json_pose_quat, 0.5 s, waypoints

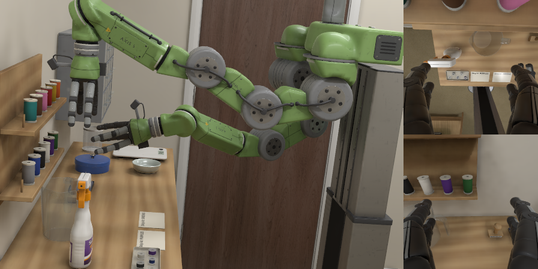R 658 -48 230, 96 0 -29, 0 -100 1, 126, tips 19 -72 147, 18 73 147, -18 73 147, -18 -73 147. L 681 198 345, 0 0 -100, 0 -100 0, 126, tips 18 74 147, 18 -74 147, -18 -74 147, -18 74 147. Camera 513 1652 645, -9 -97 -22, -99 7 9
{"right": {"position": [0.658, -0.048, 0.230], "rotation": [0.003, 0.803, 0.004, 0.596], "gripper": 0.126, "thumb": [0.019, -0.072, 0.147], "index": [0.018, 0.073, 0.147], "middle": [-0.018, 0.073, 0.147], "ring": [-0.018, -0.073, 0.147]}, "left": {"position": [0.681, 0.198, 0.345], "rotation": [0.000, 1.000, 0.000, -0.001], "gripper": 0.126, "thumb": [0.018, 0.074, 0.147], "index": [0.018, -0.074, 0.147], "middle": [-0.018, -0.074, 0.147], "ring": [-0.018, 0.074, 0.147]}}

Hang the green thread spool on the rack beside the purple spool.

{"right": {"position": [0.650, -0.050, 0.230], "rotation": [0.004, 0.803, 0.003, 0.596], "thumb": [0.019, -0.074, 0.147], "middle": [-0.018, 0.074, 0.147]}, "left": {"rotation": [0.000, 1.000, 0.000, 0.000]}}
